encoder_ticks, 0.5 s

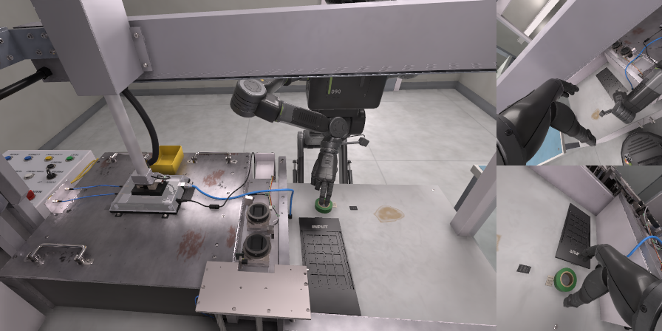R joints 97 28 -117 123 -136 85 -59, 418 -98 831, 0 0 -100, 97 -26 0, 90, tips 15 -6 124, 24 100 125, 6 100 125, -10 40 66, -21 39 60. L joints 135 10 -64 99 99 -115 92, 302 -23 1278, 0 0 -100, -100 0 0, 96, tips 15 12 123, 21 -106 124, 4 -106 125, -13 -107 122, -28 -104 102. Torso joints 262. Camera 1096 -268 1488, -78 -11 -62, -9 99 -6
3152,2367,717,3452,497,3011,1374,90,15,-6,124,24,100,125,6,100,125,-10,40,66,-21,39,60,3587,2167,1316,3178,3179,736,3093,96,15,12,123,21,-106,124,4,-106,125,-13,-107,122,-28,-104,102,262

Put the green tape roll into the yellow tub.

3127,2361,701,3437,465,3002,1386,88,15,-3,124,24,97,125,6,97,125,-10,40,67,-21,39,59,3587,2167,1316,3178,3179,736,3093,96,15,12,123,21,-106,124,4,-106,125,-13,-107,122,-28,-104,102,262
